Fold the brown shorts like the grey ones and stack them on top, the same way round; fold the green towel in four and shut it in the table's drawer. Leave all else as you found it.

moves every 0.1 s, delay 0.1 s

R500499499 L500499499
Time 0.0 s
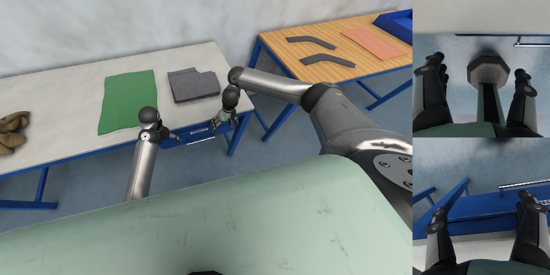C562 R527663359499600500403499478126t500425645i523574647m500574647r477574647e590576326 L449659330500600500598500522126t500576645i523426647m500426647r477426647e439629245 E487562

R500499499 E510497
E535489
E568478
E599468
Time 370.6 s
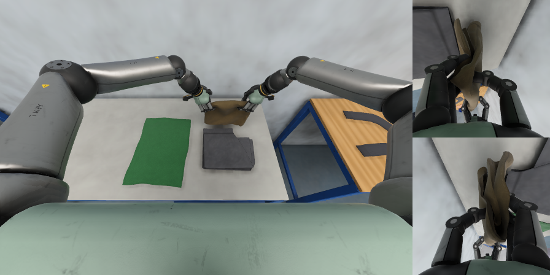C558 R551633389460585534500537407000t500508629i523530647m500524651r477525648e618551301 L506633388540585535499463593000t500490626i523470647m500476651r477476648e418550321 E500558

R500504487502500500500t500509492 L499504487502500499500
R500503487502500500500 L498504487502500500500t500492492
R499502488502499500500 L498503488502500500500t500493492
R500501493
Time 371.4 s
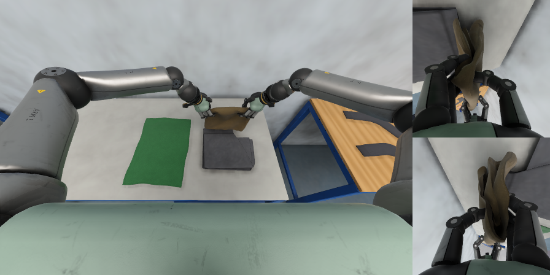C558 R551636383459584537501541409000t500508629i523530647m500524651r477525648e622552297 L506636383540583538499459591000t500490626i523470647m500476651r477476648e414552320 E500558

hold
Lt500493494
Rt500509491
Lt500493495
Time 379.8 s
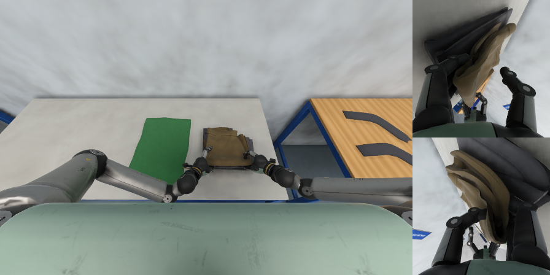C558 R552667329449553568503580440000t500509627i523530647m500524651r477525648e638574262 L506666327543553573497420560067t500550648i523470647m500466647r477465647e405603292 E500558

Lt500509500
Lt500508500
Rt500492507m500507498r500509499 Lt500508500
Rt500484508 Lt500508500
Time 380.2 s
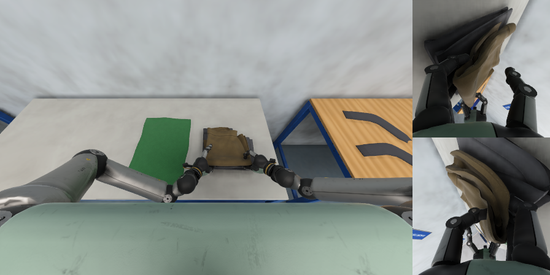C558 R552667329449553568503580440000t500509628i523530647m500525651r477527648e638574262 L507666327543553573497420560076t500559648i523470647m500466647r477465647e405603292 E500558

Rt500481511m500507498 Lt500508499
Rt500470516m500507498 Lt500508499
Rt500469513m500504498 Lt500509498
Rt500467509 Lt500509498
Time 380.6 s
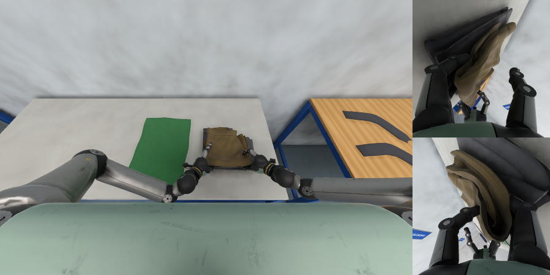C558 R552667329449553568503580440034t500481645i523530647m500533648r477535647e638574262 L506666327543553573497420560085t500569647i523470647m500466647r477465647e405603292 E500558

Rt500472502 Lt500509497
Rt500478501
Rt500483501
Rt500488501
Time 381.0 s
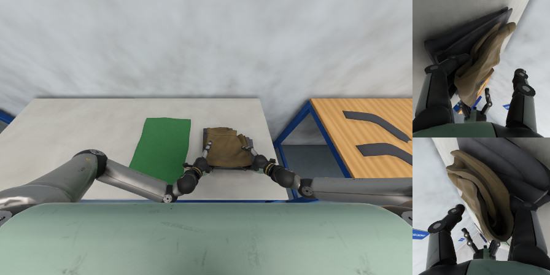C558 R552667329449553568503580440063t500453648i523530647m500534647r477535647e638574262 L507666327543553573497420560094t500577645i523470647m500466647r477465647e405603292 E500558

Rt500490500
Rt500490500
Rt500490500
Rt500491499
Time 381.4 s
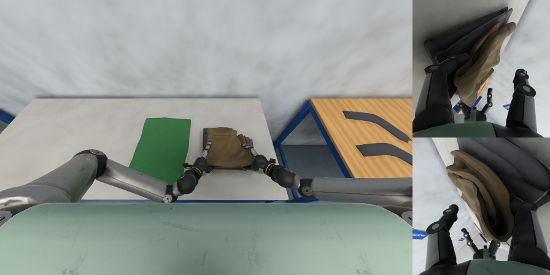C558 R552667329449553568503580440075t500442649i523530647m500534647r477535647e638574262 L507666327543553573497420560094t500577645i523470647m500466647r477465647e405603292 E500558

R500499498t500490499 L498500498
R502499496t500490498 L496500497
R505499494t500491498 L493500495
R507499493t500490497 L492499494
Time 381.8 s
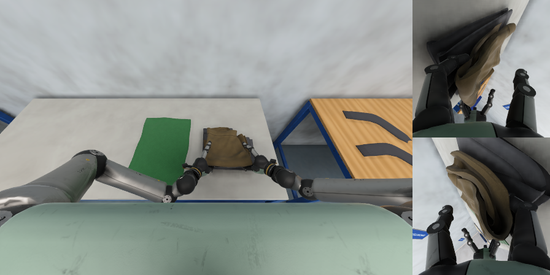C558 R553667328449553568503580440084t500432648i523530647m500534647r477535647e638574262 L506667326543553573497420560094t500577645i523470647m500466647r477465647e405604292 E500558

R507499492t500491497 L491500493
R507500491 L490500493
R508500489 L489500492
R509500489 L489500491e489503488
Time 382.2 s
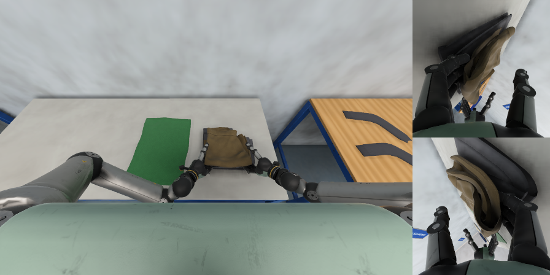C558 R557667324449553568503580440094t500422645i523530647m500534647r477535647e640571258 L501667323543553573497420560094t500577645i523470647m500466647r477465647e401603289 E500558

R509499488 L489501489e487505483
R510499486t500501500 L488501487
R510500484 L487501486
R509501483 L488501486
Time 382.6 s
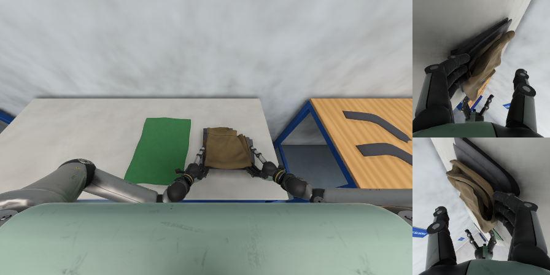C558 R561667318449553568504580440093t500423645i523530647m500534647r477535647e642569255 L496667318543553573497420560094t500577645i523470647m500466647r477465647e397605284 E500558

R509501484 L488501486
R508501484t500499500 L488500486e489503484
R509499485 L488499487e487503481
R508496486 L489496488e489500486
